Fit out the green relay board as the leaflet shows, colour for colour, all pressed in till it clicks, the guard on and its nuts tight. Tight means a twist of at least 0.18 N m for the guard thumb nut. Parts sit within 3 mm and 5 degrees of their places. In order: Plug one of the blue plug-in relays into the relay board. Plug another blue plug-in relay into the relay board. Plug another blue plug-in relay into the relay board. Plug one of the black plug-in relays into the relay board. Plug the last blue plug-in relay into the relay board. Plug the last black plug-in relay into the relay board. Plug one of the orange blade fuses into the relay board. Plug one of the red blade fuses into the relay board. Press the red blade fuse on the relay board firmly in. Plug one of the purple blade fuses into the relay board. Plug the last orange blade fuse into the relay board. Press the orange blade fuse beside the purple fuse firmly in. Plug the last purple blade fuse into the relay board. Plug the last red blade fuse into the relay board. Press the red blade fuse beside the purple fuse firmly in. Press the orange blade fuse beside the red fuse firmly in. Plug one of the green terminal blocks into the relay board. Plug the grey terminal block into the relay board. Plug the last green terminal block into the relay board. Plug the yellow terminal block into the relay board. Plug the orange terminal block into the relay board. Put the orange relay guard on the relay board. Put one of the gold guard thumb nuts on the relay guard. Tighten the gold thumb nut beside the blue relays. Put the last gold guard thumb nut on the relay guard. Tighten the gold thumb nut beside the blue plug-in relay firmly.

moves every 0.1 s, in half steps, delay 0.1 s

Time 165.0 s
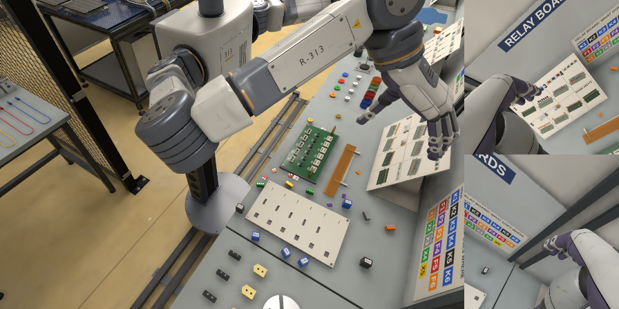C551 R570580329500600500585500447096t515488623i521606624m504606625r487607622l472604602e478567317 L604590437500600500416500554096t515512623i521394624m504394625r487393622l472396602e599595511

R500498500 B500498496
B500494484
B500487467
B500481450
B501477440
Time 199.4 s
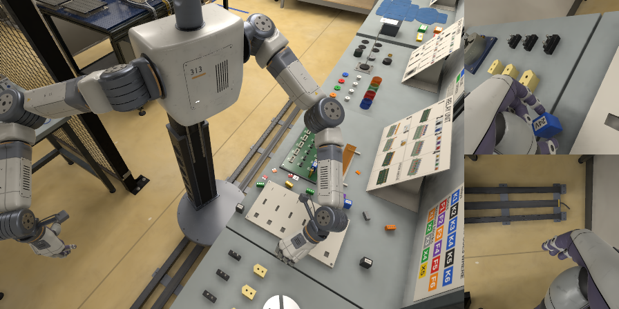C551 R356702333479571567522570433096t515488623i521606624m504606625r487607622l472604602e345617390 L541719321500600500592500540021t515478624i515428625m506457574r490460566l479461559e570639402

hold
Lt500496500i500504500
hold
Lt500497500i500504500
Lt500497500i500504500
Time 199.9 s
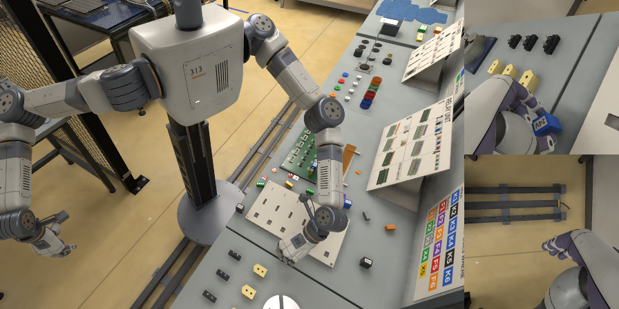C551 R356702333479571567522570432096t515488623i521606624m504606625r487607622l472604602e345617390 L541719321500600500592500540011t515471624i515434625m506457574r490460566l479461559e570639402

Lt500497500i500504500
Lt500497500i500504500
Li500503499
Lt501493498i501508498m500500498r500499498l500499498
Lt501487496i502512496m500500497r500500497l501500497
L500498500t501487496i502512496m500500497r500500497l501500497
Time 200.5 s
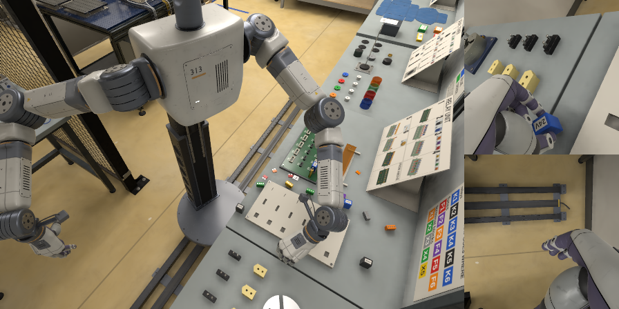C551 R356702333479571567522570432096t515488623i521606624m504606625r487607622l472604602e345617390 L541719321500600500592500540008t515470624i515437625m506457573r490460565l479461559e570639402

L500492500t501486496i502514496m500500497r500500497l501499498
L500480500m500500497r500500497l501500498e513482499
L500466500m500500497r500500497l500500498
L500462500m500500497r500500497l500500498
L500470500
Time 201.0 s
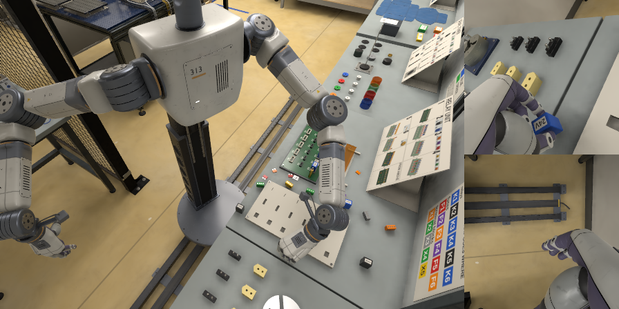C551 R356702333479571567522570433096t515488623i521606624m504606625r487607622l472604602e345617390 L542716321500600500592500540006t515469624i515438625m506456569r490460561l479461555e572636402

L500484500m500500497r500499497l500499498
hold
L500498500m500500497l500499498
hold
Lm500499498r500499499l500499499
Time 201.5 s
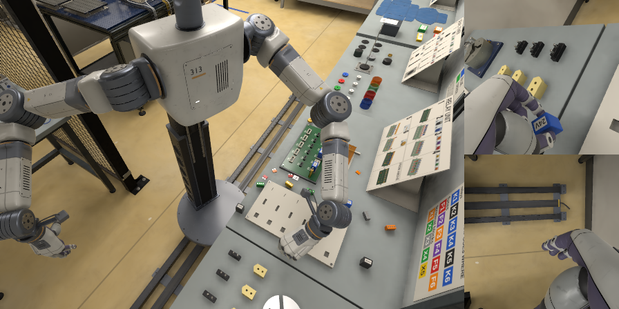C551 R356702333479571567522570433096t515488623i521606624m504606625r487607622l472604602e345617390 L542712321500600500592500540007t515469624i515438625m506456564r490459557l479459552e574634403

L500498500
L503492505
L508482514500504500500r499498499
L520458537500510500500
L532436562501516502500
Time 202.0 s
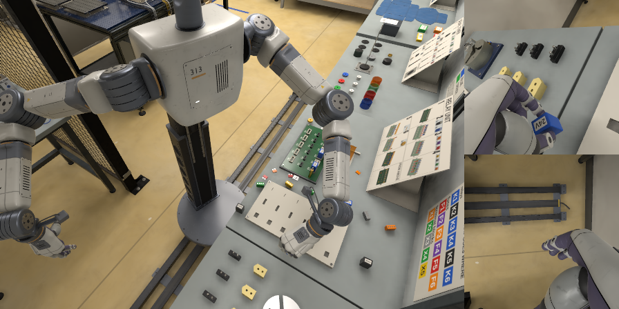C551 R356702333479571567522570433096t515488623i521606624m504606625r487607622l472604602e345617390 L542709323500600500592500539007t515469624i515438625m506455563r490457556l478458551e576633404

L548430590501522502500e571456575
L556438608501526502500e569460587
L562462619502528499500e561468592
L560482620503530501500e546480591
L560494620503530501500e537484591
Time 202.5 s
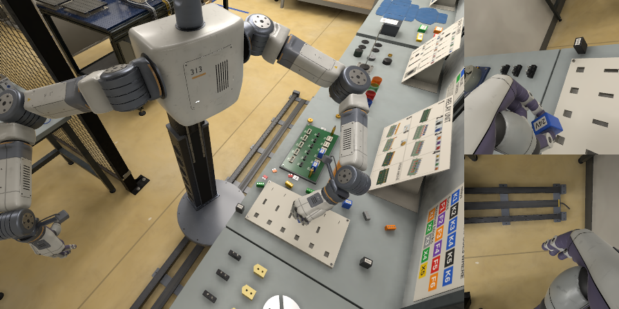C551 R356702333479571567522570432096t515488623i521606624m504606625r487607622l472604602e345617390 L555696347500600499598500520007t515469624i515438625m506455563r490457556l478458551e591624422

L558498621501530502500e531486593
L558502621501530502500e526484591
L558502621503530501500e520484585
L560500620503530501500e515482584
L559498618503530501500e511478581
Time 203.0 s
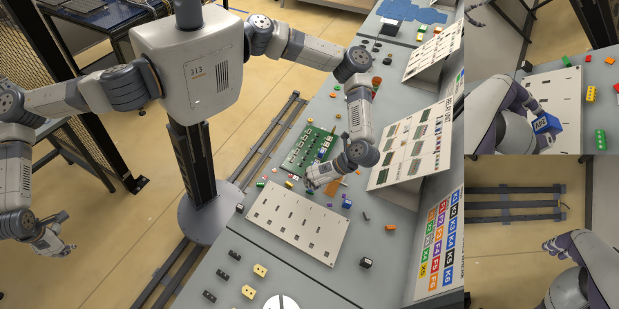C551 R356702333479571567522570432096t515488623i521606624m504606625r487607622l472604602e345617390 L569695376500600499600500495007t515469624i515438625m506455563r490457556l478458551e599620445

L562500619503530501500
L559500618501530502500
L560500620501530502500
L560500620502530499500
L560504620502530499500
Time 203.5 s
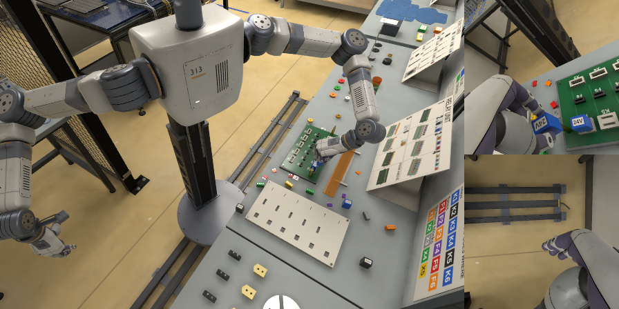C551 R356702333479571567522570432096t515488623i521606624m504606625r487607622l472604602e345617390 L584695405499600499595501470007t515469624i515438625m506455563r490457556l478458551e600615465

L559510618503530501500e490474565
L557522610503526501500
L551536595502524499500
L537550571502518499500
L523558545502512499500
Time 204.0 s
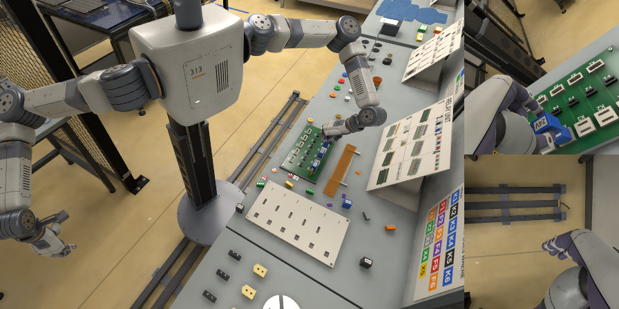C551 R356702333479571567522570432096t515488623i521606624m504606625r487607622l472604602e345617390 L597700431499600500586501449007t515469624i515438625m506455563r490457556l478458551e597611480

L511556519
L504546507
L501532502500500500500
L500516500
L500506500
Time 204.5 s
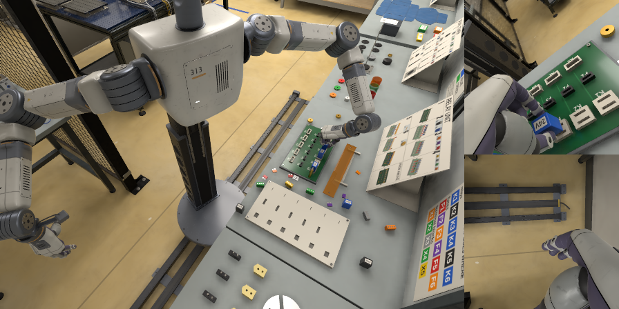C551 R356702333479571567522570433096t515488623i521606624m504606625r487607622l472604602e345617390 L599711436499600501584501446007t515469624i515438625m506455563r490457556l478458551e597615479

hold
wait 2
L500504500
L501508502
L501510502
L500510500
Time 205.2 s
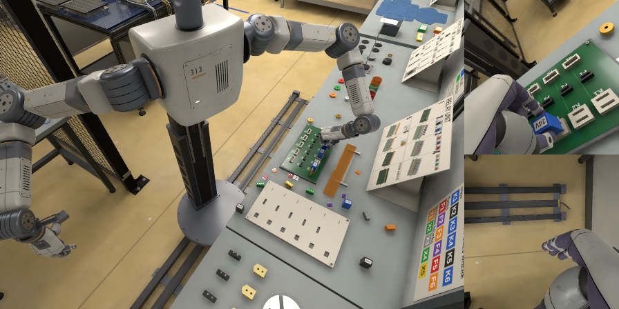C551 R356702333479571567522570432096t515488623i521606624m504606625r487607622l472604602e345617390 L599713436499600501584501446007t515469624i515438625m506455563r490457556l478458551e597616478

L500510500
L500508500
hold
hold
L500508500t502479493i504520492m500500501r500500501
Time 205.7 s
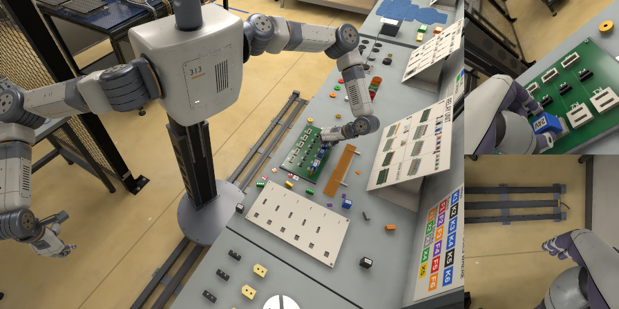C551 R356702333479571567522570433096t515488623i521606624m504606625r487607622l472604602e345617390 L599714436499600501584501447007t515469624i515438625m506455563r490457556l478458551e597616478

L500512500t503473490i505526489
L500520500t503473489
L501526502t503472489i504526489r500500499
L501526502m500499499
L501524502
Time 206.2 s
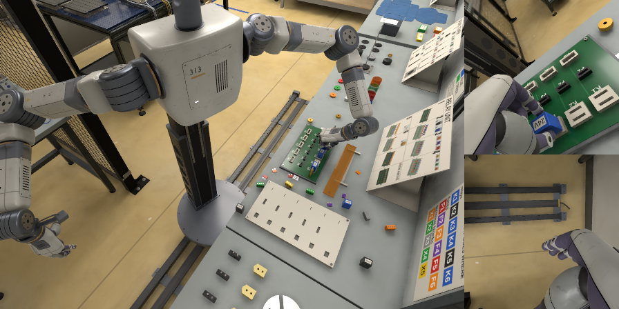C551 R356702333479571567522570432096t515488623i521606624m504606625r487607622l472604602e345617390 L599715436499600501585501447006t515468624i516438625m506455563r490457556l478458551e597617477

hold
hold
L502518503
L502512503
L501508502
L501504502
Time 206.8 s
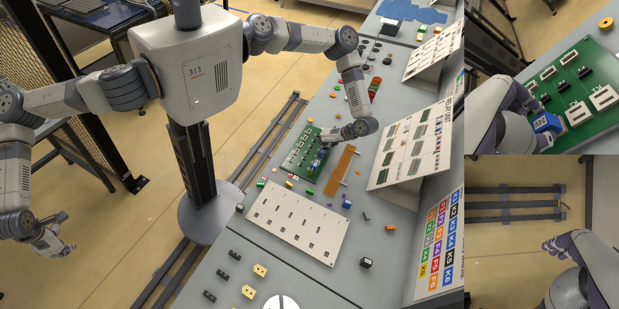C551 R356703333479571567522570432096t515488623i521606624m504606625r487607622l472604602e345617390 L599715435499600501585501447006t516468624i518438625m506454562r490457556l478458551e597617477

hold
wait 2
Lt501486495i501514495
Lt500499500i500501500
Lt500502500i500498500
Lt500504500i500496500
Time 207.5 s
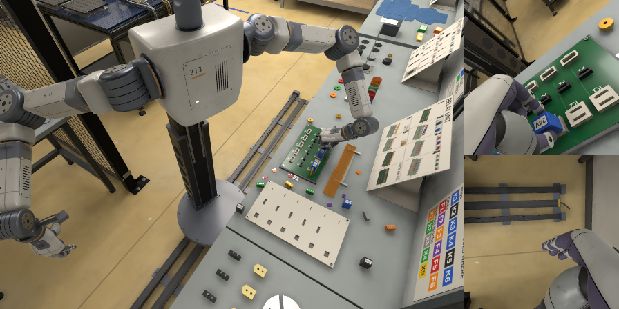C551 R356702333479571567522570433096t515488623i521606624m504606625r487607622l472604602e345617390 L599715436499600501585501447008t516469624i517437626m506454562r490457556l478458551e597617477

Lt500506500i500494500m500501503r500501502l500501501
Lt500506500i499494500m500502507r500503503l501503503
Lt499503500i498497500m500502507r500502506l501502505
Lm500501507r500501504
L500496500m500500505l500500502
